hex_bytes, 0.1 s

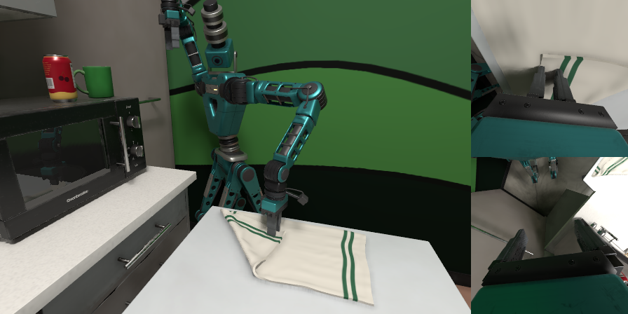R -262 -103 1165, 0 100 0, 45 0 -89, 94. L 127 500 745, 0 100 0, -57 1 -82, 21. Camera 1259, 0 31 95, 100 0 0

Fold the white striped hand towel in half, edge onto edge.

8008008008008008000007F98027F8800800800E29
